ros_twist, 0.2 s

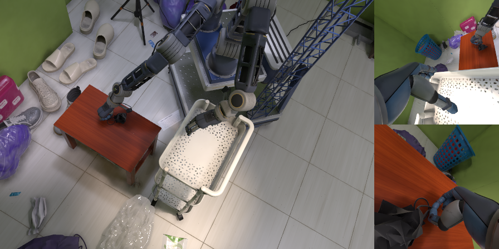R 778 175 357, 0 0 -100, 95 31 0, 0, tips 14 30 91, 16 40 92, 6 37 55, -8 35 48. L 451 482 792, 0 0 -100, -100 0 0, 81, tips 13 10 103, 18 -89 104, 3 -89 105, -11 -90 102. Camera 794 878 1842, -25 -35 -90, -95 28 16

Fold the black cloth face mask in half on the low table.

right_twist: {linear: {x: -0.005, y: -0.020, z: -0.013}, angular: {x: -0.01, y: 0.00, z: -0.71}}
right_gripper: {position: 0.000}
right_thumb: {thumb_x: 0.000, thumb_y: 0.000, thumb_z: 0.000}
right_index: {index_x: 0.000, index_y: 0.000, index_z: 0.000}
right_middle: {middle_x: 0.000, middle_y: 0.000, middle_z: 0.000}
right_ring: {ring_x: 0.000, ring_y: 0.000, ring_z: 0.000}
left_twist: {linear: {x: 0.000, y: 0.000, z: 0.000}, angular: {x: 0.00, y: 0.00, z: 0.00}}
left_gripper: {position: 0.081}
left_thumb: {thumb_x: 0.000, thumb_y: 0.000, thumb_z: 0.000}
left_index: {index_x: 0.000, index_y: 0.000, index_z: 0.000}
left_middle: {middle_x: 0.000, middle_y: 0.000, middle_z: 0.000}
left_ring: {ring_x: 0.000, ring_y: 0.000, ring_z: 0.000}
